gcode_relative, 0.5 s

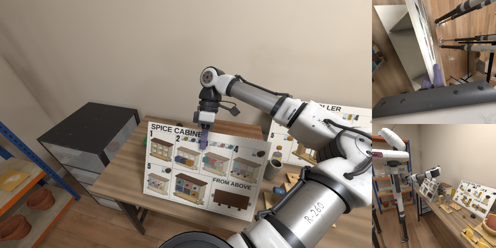R 597 11 225, -49 4 -87, -87 6 49, 3. Base. Camera 254 14 613, 75 12 -65, 16 -99 0

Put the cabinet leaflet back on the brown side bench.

G91 G1 X0.1 Y0.5 Z-3.2 A0.0 B-0.2 C0.0 S39.9
